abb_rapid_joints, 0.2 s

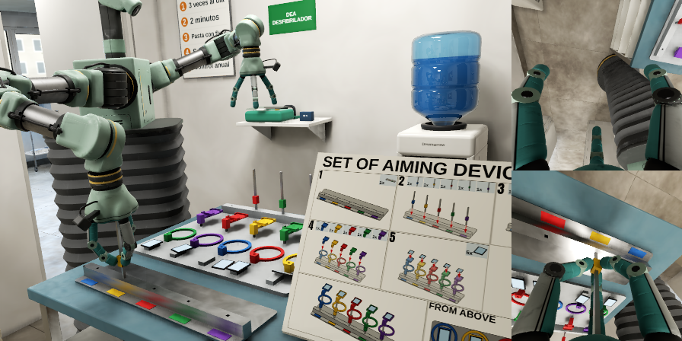R joints 85 120 -104 104 -110 85 5, 133 -628 72, 2 10 -99, -66 74 6, 12, tips 0 -14 145, 13 7 146, -12 7 146. L joints 110 23 -89 101 -109 116 -49, 448 63 307, 0 0 -100, 0 -100 0, 142, tips 0 82 147, 71 -41 147, -71 -41 147. Torso joints 427. Base. Camera 366 -1468 407, 5 98 -21, 100 -6 -6
T_ROB_R: MoveAbsJ [84.5,120.3,-104.0,103.9,-110.1,84.8,5.4], vmax, fine, tool0;
T_ROB_R: g_MoveTo 12.3;
T_ROB_R: Set_thumb [0.0,-14.0,145.3];
T_ROB_R: Set_index [12.7,6.8,145.9];
T_ROB_R: Set_middle [-12.2,6.8,145.8];
T_ROB_L: MoveAbsJ [110.2,23.0,-89.3,101.5,-108.8,116.1,-49.3], vmax, fine, tool0;
T_ROB_L: g_MoveTo 142.1;
T_ROB_L: Set_thumb [0.0,82.0,146.6];
T_ROB_L: Set_index [71.1,-41.0,146.5];
T_ROB_L: Set_middle [-71.1,-41.0,146.5];
Set_torso [426.7];
Set_base [0.0,0.0,0.0];

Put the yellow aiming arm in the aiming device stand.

T_ROB_R: MoveAbsJ [85.2,120.2,-105.4,103.7,-110.3,83.8,5.8], vmax, fine, tool0;
T_ROB_R: g_MoveTo 0.0;
T_ROB_R: Set_thumb [0.0,-8.6,143.4];
T_ROB_R: Set_index [2.0,2.5,140.1];
T_ROB_R: Set_middle [-2.5,3.2,141.7];
T_ROB_L: MoveAbsJ [110.4,23.0,-89.3,101.3,-108.7,116.3,-49.5], vmax, fine, tool0;
Set_torso [425.2];
